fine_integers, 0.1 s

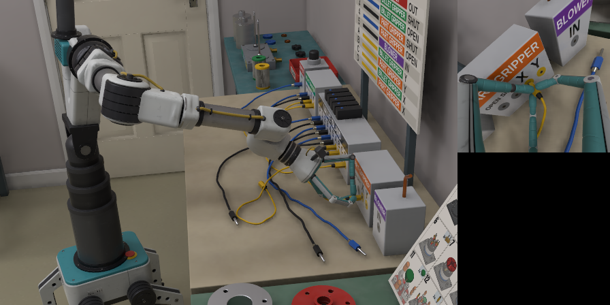R 546 -773 39, 65 -49 -58, -70 -10 -71, 8, tips 0 -6 163, 10 4 168, -13 5 168. Base. Camera -252 -1905 877, 33 83 -45, 91 -40 -6
54643,-77295,3915,-17483,19763,-13384,807,0,-579,16314,1034,428,16798,-1325,544,16817,0,0,0

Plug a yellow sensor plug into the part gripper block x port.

54773,-77524,4141,-17477,19751,-13401,0,0,-479,16414,24,-35,16198,-226,143,16216,1,-22,0
